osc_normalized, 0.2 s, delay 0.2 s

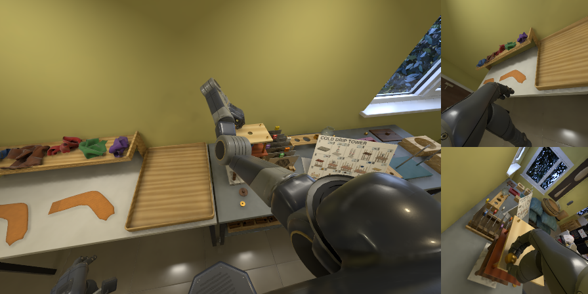R 625 -368 387, 0 -1 -100, -41 -91 0, 15, tips 15 31 124, 24 62 126, 6 60 125, -10 43 56, -22 42 51. L 297 297 254, 13 3 -99, -95 -28 -13, 96, tips 15 12 123, 21 -106 124, 4 -106 125, -13 -107 122, -28 -104 102. Base. Head -26 46. Camera 105 -35 861, 63 -30 -72, -44 -90 0

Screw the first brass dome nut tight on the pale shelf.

[0.003, -0.004, -0.001, 0.001, 0.000, 0.453, 0.51, -0.002, -0.018, 0.001, 0.000, 0.020, 0.000, 0.000, 0.017, 0.001, 0.000, 0.000, 0.000, 0.000, 0.000, 0.000, 0.002, 0.000, 0.000, 0.000, 0.000, 0.000, -1.00, 0.000, 0.000, 0.000, 0.000, 0.000, 0.000, 0.000, 0.000, 0.000, 0.000, 0.000, 0.000, 0.000, 0.000, 0.000, 0.000, 0.000, 0.000, 0.000, 0.000]
